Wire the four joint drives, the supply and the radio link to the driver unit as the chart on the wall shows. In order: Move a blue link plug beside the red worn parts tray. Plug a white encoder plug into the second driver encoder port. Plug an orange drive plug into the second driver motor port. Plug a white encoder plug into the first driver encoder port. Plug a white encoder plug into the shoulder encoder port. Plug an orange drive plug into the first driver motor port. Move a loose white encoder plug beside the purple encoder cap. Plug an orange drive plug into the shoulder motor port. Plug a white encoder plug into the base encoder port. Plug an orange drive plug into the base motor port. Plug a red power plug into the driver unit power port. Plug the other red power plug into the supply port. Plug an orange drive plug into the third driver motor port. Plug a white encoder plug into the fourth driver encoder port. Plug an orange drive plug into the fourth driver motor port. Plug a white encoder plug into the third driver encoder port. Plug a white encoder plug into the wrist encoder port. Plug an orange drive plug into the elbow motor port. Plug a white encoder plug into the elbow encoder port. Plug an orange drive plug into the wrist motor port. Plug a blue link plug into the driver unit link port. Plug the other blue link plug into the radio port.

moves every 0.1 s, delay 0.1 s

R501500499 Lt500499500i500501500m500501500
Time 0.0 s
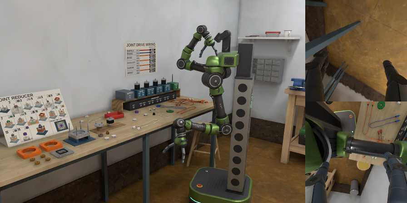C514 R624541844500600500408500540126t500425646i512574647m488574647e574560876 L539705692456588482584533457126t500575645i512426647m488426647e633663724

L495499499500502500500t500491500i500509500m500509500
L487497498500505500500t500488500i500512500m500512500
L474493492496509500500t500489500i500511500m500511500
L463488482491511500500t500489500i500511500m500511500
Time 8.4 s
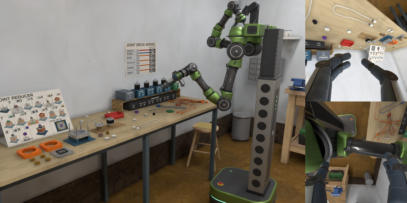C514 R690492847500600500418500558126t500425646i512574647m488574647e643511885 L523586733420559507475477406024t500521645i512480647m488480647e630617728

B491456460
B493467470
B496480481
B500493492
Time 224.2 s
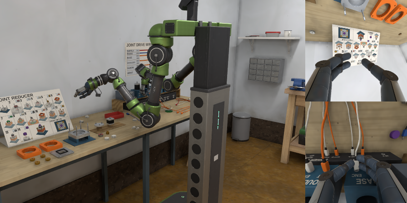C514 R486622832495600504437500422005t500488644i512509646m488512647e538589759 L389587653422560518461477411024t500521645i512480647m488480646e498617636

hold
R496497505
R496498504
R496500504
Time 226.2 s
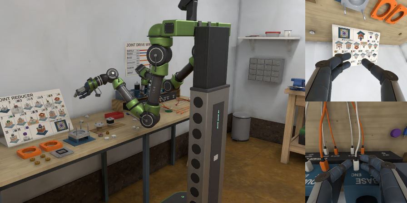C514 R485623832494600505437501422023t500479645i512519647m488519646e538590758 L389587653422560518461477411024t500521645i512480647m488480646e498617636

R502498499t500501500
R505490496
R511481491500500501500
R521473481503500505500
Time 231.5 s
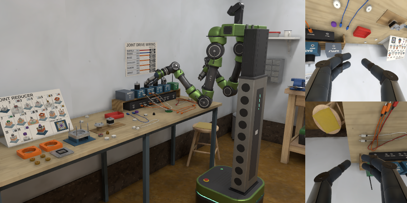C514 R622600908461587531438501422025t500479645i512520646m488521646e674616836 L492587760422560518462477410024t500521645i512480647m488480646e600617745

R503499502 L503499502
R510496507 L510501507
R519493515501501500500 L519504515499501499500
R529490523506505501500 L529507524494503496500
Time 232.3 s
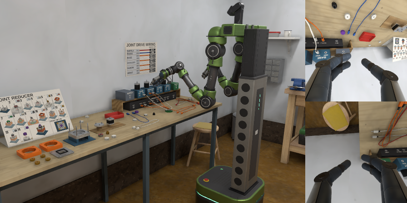C514 R634596919463582544430507428025t500479645i512520646m488520646e677616837 L504590772427567515455470416024t500521645i512480647m488480646e606618745

R540486532518515502500 L541510536486514489500
R540486533518515502500 L542510536486515489500
R538487531516514502500 L542511536487516490500
R534488527512510502500 L541511535488517491500
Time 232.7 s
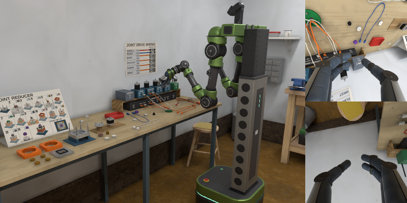C514 R649591932471569566419519445024t500479645i512520646m488520646e682617833 L520594785438578512438462431024t500521645i512480647m488480646e608618746

R527490522508506502500 L539512534489518492500
R517493513505503501500 L538512533490519492500
R508497506502502500500 L537514532491520492500
L537515531492520492500
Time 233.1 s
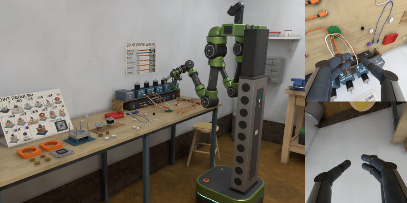C514 R660587941476560576413523455024t500479645i512520646m488520646e683617834 L535599797449585512422460452024t500521645i512480647m488480646e610618747

R500499499 L535516530493520492500
L535516530493520493500
L534517529493520493500
L534519529493520493500
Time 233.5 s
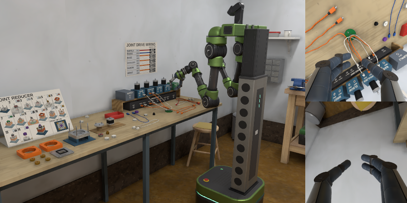C514 R660587942477560577413523456024t500479645i512520646m488520646e683617834 L548604809460591514410464478024t500521645i512480647m488480646e611618746

L533520528494520492500
L532520528494520492500
L532521528494521492500
L533521528494521492500
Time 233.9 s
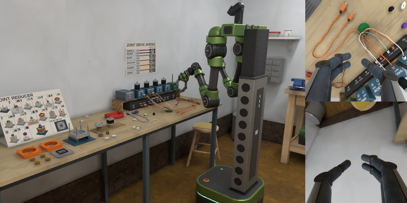C514 R660587942477560577413523456024t500479645i512520646m488520646e683617834 L560612820472595514404471504024t500521645i512480647m488480646e612618747

L533522528495521492500
L533521529495520493500
L534522529495520493500
L534522530495520492500
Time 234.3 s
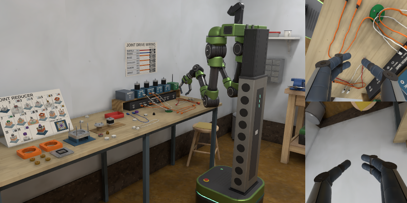C514 R660587942477560577413523456024t500479645i512520646m488520646e683617834 L573620830484598512407481531024t500521645i512480647m488480646e612618749

L534522530495520492500
L534522530495520492500
L533522529496519492500
L530519525497515493500
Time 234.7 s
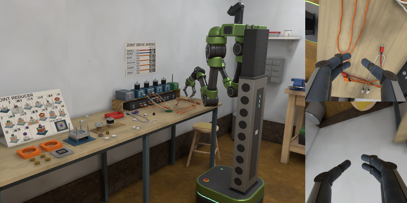C514 R660587942477560577413523456024t500479645i512520646m488520646e683617834 L585628841496600507416493554024t500521645i512480647m488480646e612617754

L524515520499510495500
L515509512
hold
hold
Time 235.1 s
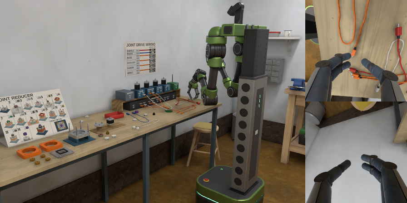C514 R660587942477560577413523456024t500479645i512520646m488520646e683617834 L595635849503600504425500566024t500521645i512480647m488480646e612617758

hold
hold
hold
hold
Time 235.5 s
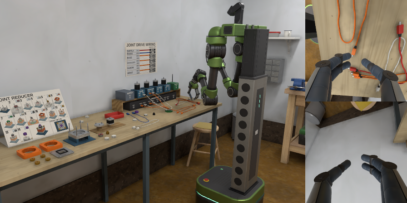C514 R660587942477560577413523456024t500479645i512520646m488520646e683617834 L595635850504600504425500566024t500521645i512480647m488480646e612617758

R499499498 L499499498
hold
hold
R500499498 L500500498
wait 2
L501505498500504500500
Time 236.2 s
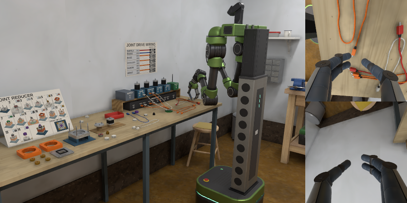C514 R660587941477560577413523456024t500479645i512520646m488520646e683617834 L595635849504600504425500566024t500521645i512480647m488480646e612617758

L501512496500508500500
L501521495500512500500
L501526495500515500500
L501528495500513500500
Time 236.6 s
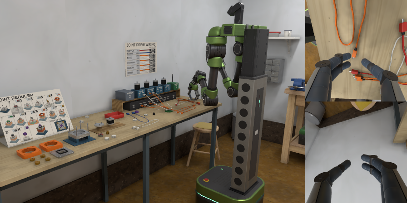C514 R660587941477560577413523456024t500479645i512520646m488520646e683617834 L595639849504600504431500572024t500521645i512480647m488480646e612617755

L501526497500510500500
L501520498
L501514499
L500509499
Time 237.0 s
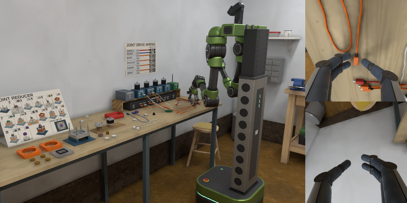C514 R660587941477560577413523456024t500479645i512520646m488520646e683617834 L595648848504600502441501581024t500521645i512480647m488480646e613618750

L500506499
hold
hold
hold
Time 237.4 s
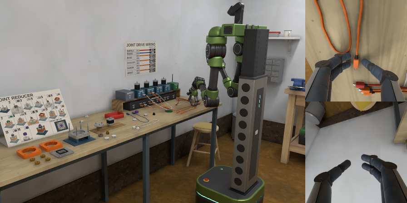C514 R660587941477560577413523456024t500479645i512520646m488520646e683617834 L595650848504600503441500581024t500521645i512480646m488480646e613618749

Lt500496500i500503500m500504500
Li500504500
Lt500496500m500504500
Lt500496500i500504500m500505500
Lt500496500i500504500
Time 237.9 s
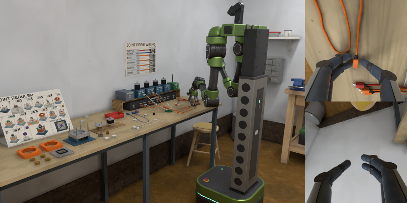C514 R660587941477560577413523456024t500479645i512520646m488520646e683617834 L595650848504600503441500581019t500519645i512481646m488483646e613618750

Lt500496500m500505500
Lt500495500i500504500m500505500
Li500504500m500505500
Lt500501500m500499500
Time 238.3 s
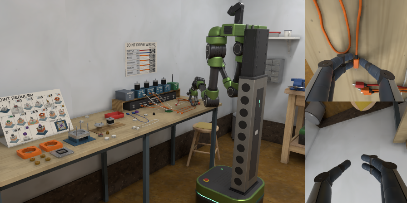C514 R660587941477560577413523456024t500479645i512520646m488520646e683617834 L595650848504600503441500581011t500515645i512485646m488488647e613618749

L501502497t500501500i500504501m500499500
Li500504501
Li500504500
Li500505500
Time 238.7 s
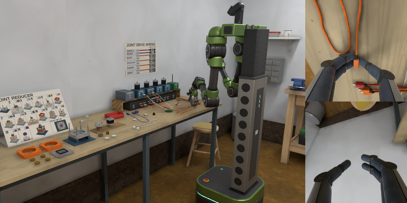C514 R660587941477560577413523456024t500479645i512520646m488520646e683617834 L595650848504600503441500581010t500516646i512489647m488487647e613618749

Lt500497499i500501499m500503499
R500499499 Lt500494498i500503499m500505498
Lt500491496i500505497m500507497
hold
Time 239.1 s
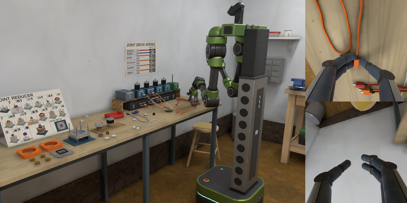C514 R660587941477560577413523456024t500479645i512520646m488520646e683617834 L595650848504600503441500581009t500515645i512491646m488488647e613618749

hold
Lt500493498
hold
hold
L500490499t500489496i500508498m500509497
